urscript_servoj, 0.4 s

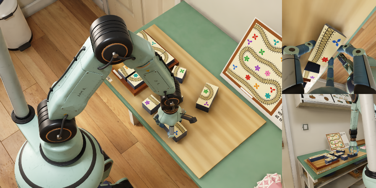R joints 24 24 128 9 21 149, 323 -159 47, 0 0 -100, -100 4 0, 54, tips 0 -47 146, 21 20 144, -23 20 144. Torso joints 265. Base. Camera -105 -651 1345, 28 45 -85, 78 -62 -7
servoj([0.4237, 0.4184, 2.2285, 0.1590, 0.3677, 2.6084])
rq_move(157)
set_thumb([0.000, -0.047, 0.146])
set_index([0.021, 0.020, 0.144])
set_middle([-0.023, 0.020, 0.144])
set_torso([0.265])
set_base([0.000, 0.000, 0.0000])

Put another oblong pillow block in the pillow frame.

servoj([0.4264, 0.3705, 2.2289, 0.1425, 0.4148, 2.6237])
rq_move(184)
set_thumb([0.000, -0.026, 0.142])
set_index([0.014, 0.008, 0.140])
set_middle([-0.017, 0.009, 0.141])
set_base([0.000, 0.000, 0.0002])
